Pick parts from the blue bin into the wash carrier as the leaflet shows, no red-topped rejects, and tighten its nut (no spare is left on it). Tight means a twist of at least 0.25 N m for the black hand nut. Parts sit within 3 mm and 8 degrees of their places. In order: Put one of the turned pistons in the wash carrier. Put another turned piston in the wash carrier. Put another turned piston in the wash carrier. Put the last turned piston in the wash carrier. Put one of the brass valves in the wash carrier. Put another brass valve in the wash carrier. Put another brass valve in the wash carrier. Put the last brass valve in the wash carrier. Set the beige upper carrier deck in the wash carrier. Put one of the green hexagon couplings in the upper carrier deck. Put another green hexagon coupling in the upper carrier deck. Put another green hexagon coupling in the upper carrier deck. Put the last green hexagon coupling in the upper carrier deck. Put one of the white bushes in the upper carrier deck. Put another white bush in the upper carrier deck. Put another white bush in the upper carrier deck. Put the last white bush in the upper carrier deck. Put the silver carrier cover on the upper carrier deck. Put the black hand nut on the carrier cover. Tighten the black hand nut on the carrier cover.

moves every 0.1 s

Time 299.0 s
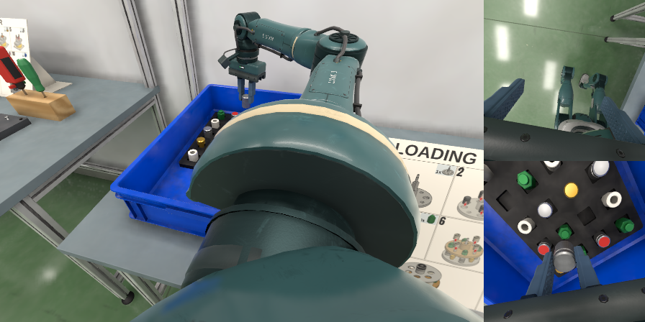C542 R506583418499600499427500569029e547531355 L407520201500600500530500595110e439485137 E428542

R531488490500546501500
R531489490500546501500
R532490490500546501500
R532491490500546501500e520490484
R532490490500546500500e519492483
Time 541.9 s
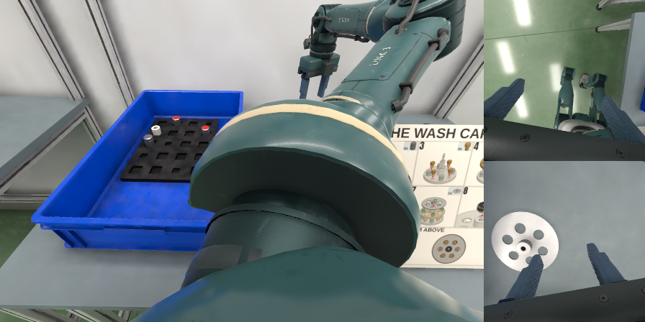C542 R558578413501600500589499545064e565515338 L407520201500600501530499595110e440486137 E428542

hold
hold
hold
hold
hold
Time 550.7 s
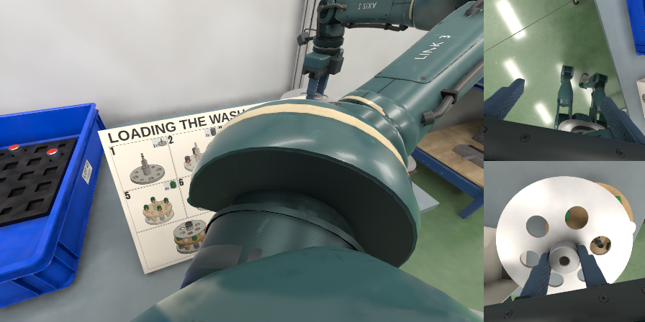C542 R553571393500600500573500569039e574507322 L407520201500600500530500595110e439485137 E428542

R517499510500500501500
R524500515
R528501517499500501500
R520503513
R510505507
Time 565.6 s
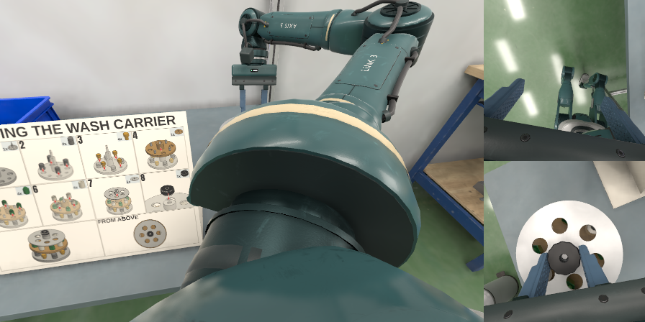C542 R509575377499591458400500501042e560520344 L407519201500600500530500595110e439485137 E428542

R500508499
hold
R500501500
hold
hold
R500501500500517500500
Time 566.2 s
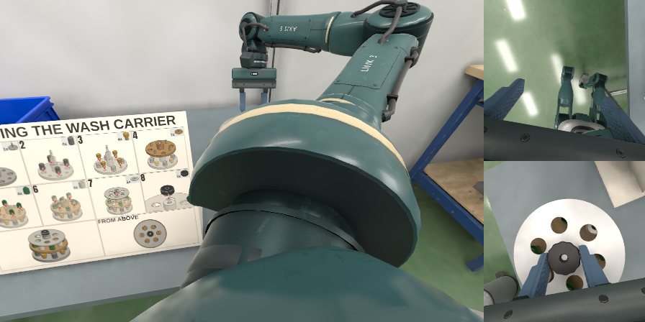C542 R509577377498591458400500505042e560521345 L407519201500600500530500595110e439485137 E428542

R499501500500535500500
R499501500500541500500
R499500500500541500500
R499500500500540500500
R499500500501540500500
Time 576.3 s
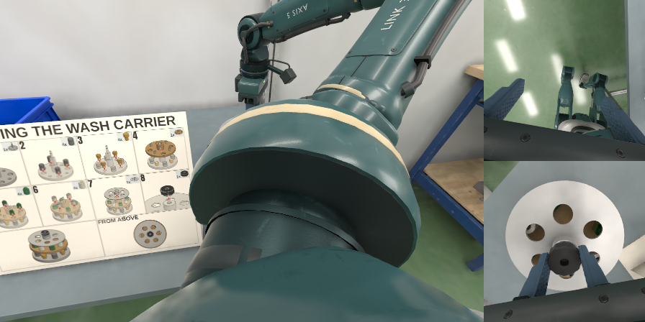C542 R509579377500600499469499405041e559495330 L407520201500600500530500595110e439485137 E428542

hold
hold
R501500500501500500500
R501499500501487500500
R500499500500464500500
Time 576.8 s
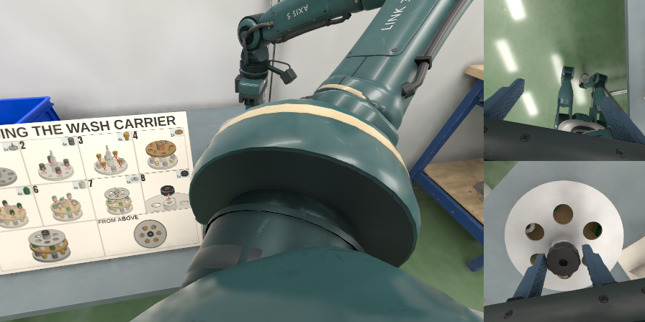C542 R509579377500600499476499403051e560496330 L407520201500600500530500595110e439485137 E428542

R500500500500448499500e511518504
R500501501500443499500
R500500500500443500500
R500499500500444500500
R500500500500443499500e508516504
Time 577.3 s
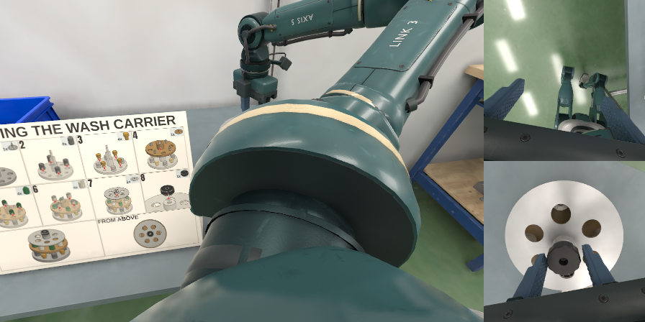C542 R509579377500600499572500430051e565504331 L407519201500600500530500595110e439485137 E428542

R500501500500443499500
R500500501500443500500
R500500500500443500500e505514503
R500500500500443499500
R500500500500443499500
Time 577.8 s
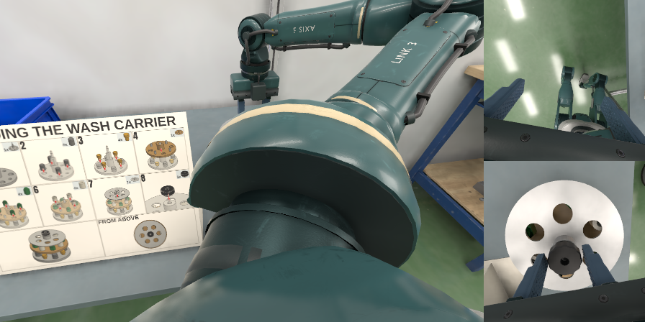C542 R509579377500600499595500531051e568512333 L407520201500600500530500595110e439485137 E428542

R500500500500443499500e503511502
R500500500500443500500
R500500500499443500500
R500500500500443499500e502511503
R500500500500443499500
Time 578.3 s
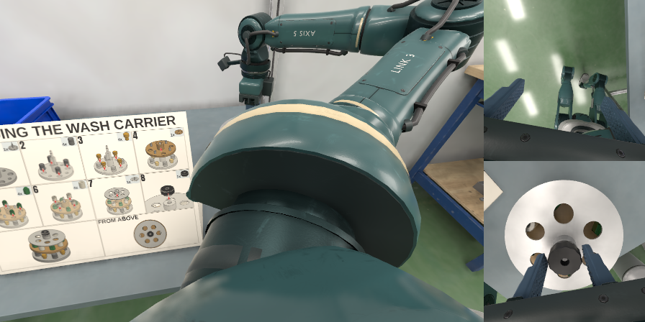C542 R509579377500600499517501599051e570518334 L407520201500600500531500595110e439485137 E428542

R500500500500442499500
R500500500500442500500e501510502
R500500500500443500500
R500500501500443499500
R500500500500443499500e501509502
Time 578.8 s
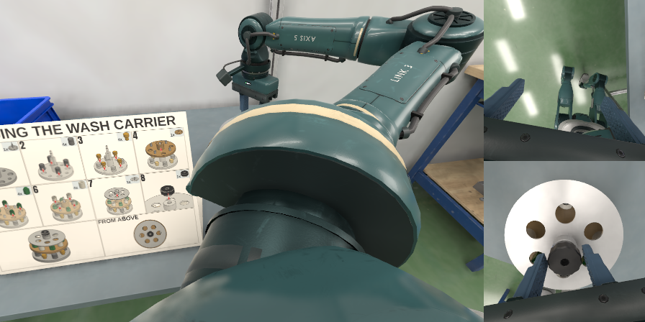C542 R509579377500600499420500560051e570522335 L407520201500600500530500595110e439485137 E428542

R500500500500443499500
R500500500500443499500
R500500500499443499500
R500500500499443499500e500507502
R500500500500456500460
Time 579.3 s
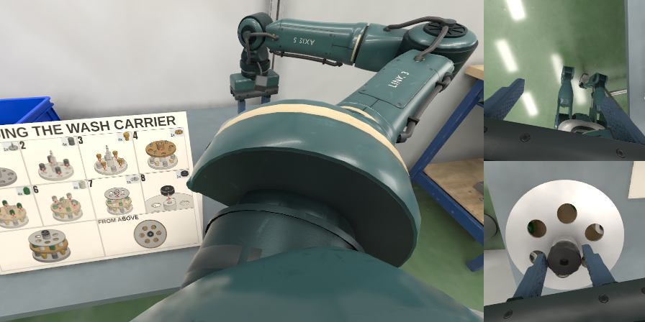C542 R509579377500600499410500457051e571526336 L407520201500600500530500595110e439485137 E428542

R500500500500479500460
R500500500500495500460
R500500500500500500490
R500500500500514500490
R500500500500537500490e500499500
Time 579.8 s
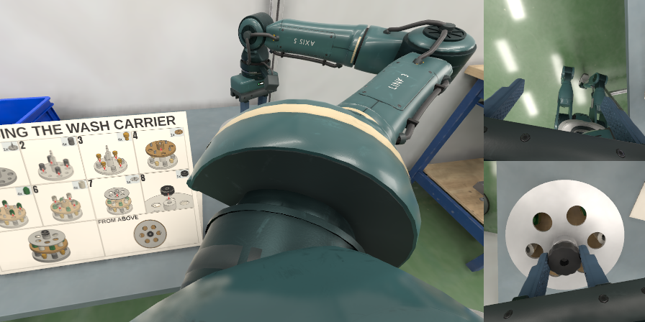C542 R509579377500600499415500448042e571526336 L407520201500600500530500595110e439485137 E428542

R500500500500554500500
R500500500500559500500
R500500500500559501500
R500500500500559501500e500494498
R500500500501559501500
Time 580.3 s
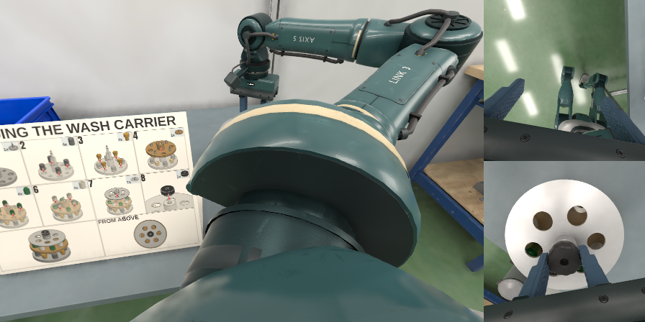C542 R509579377501600499414501550042e570523335 L407520201500600500530500595110e439485137 E428542

R500500500501559501500
R500500500501559501500e499492498
R500500500501559501500
R500500500501559501500e500493497
R500500500501559501500
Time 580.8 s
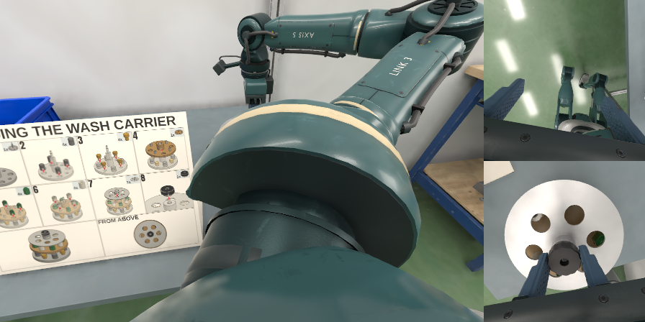C542 R509579377501600498508502600042e569518335 L407520201500600500530500595110e439485137 E428542

R500500500502559500500
R500500500501559500500e499491497
R500500499501559500500
R500500499501559500500
R500500499501558500500e497488497
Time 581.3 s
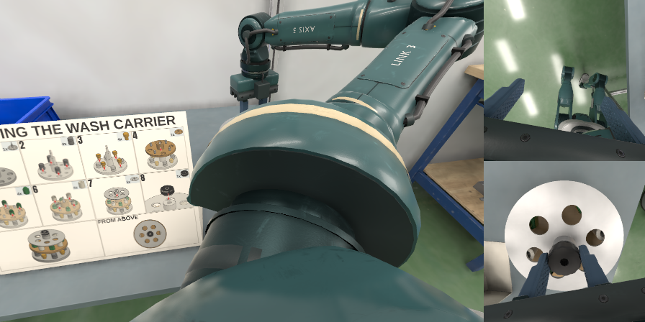C542 R509579377500600498593501536042e568512333 L407519201500600500530500595110e439485137 E428542

R500500499501558500500
R500500499500559500500
R500500499500559500500e494488498
R499500499500559500500
R499501499500560500500
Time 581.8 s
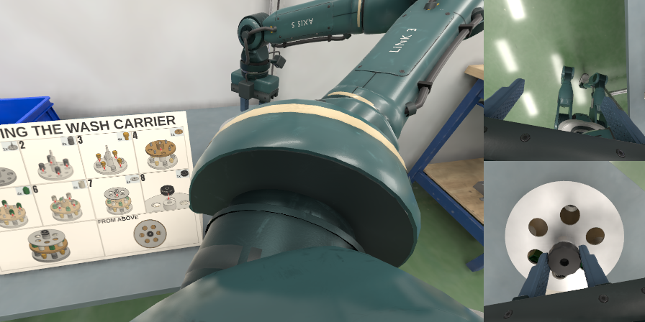C542 R509579377500600499573499432042e565505332 L407519201500600500530500595110e439485137 E428542

R499501499500559500500e492485498
R499501499500558500500
R499501499500559500500
R499501499501559500500e489483496
R499501499501546500500
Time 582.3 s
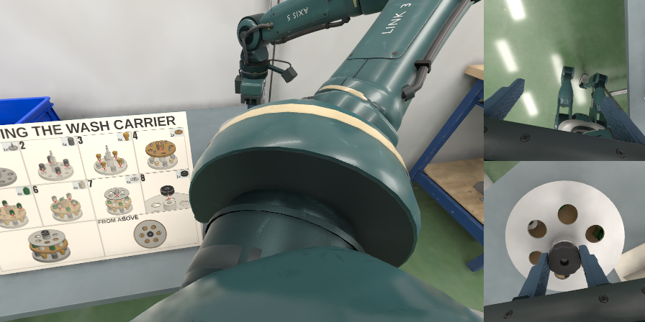C542 R509579377501600499471499404042e560497330 L407520201500600500530500595110e439485137 E428542

R499501499501522500500
hold
hold
R499501499501500500510
hold
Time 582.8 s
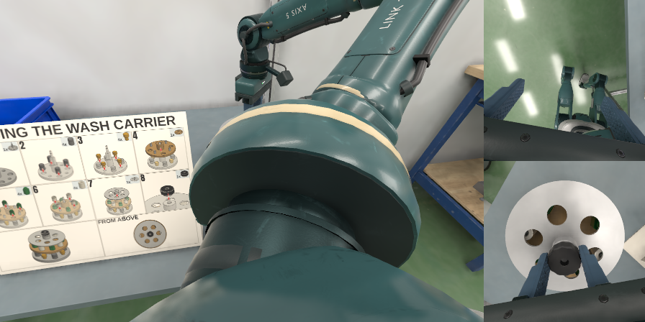C542 R509579377500600498452499412044e558495330 L407520201500600500530500595110e439485137 E428542

hold
hold
R501500500500496500500
R500500500500475500500
R500500500500453500500
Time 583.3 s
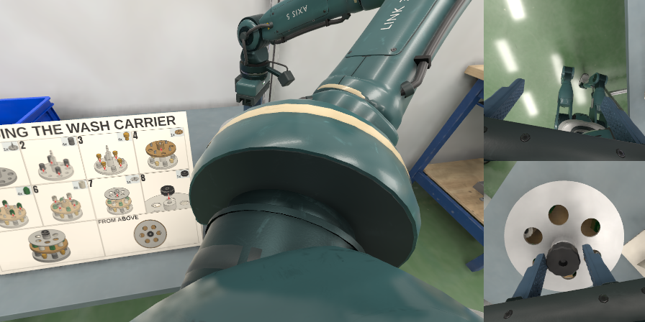C542 R509579377500600499467499406052e560496330 L407520201500600500530500595110e439485137 E428542

R500500500500443500500e513519504
R500500501500441500500
R500500501500441499500
R500500500500441499500e508516503
R500500500500441499500
